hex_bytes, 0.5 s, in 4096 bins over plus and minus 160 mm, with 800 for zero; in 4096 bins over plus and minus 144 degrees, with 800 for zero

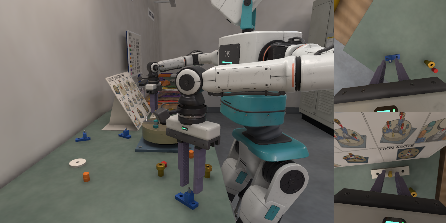R -82 333 1343, 0 100 0, 34 0 94, 35. L 55 317 510, 0 100 0, -69 0 73, 34. Base. Camera 1192, 0 24 97, 100 1 0

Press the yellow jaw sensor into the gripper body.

800800800800800800FFF800800800800800800BC6800800800
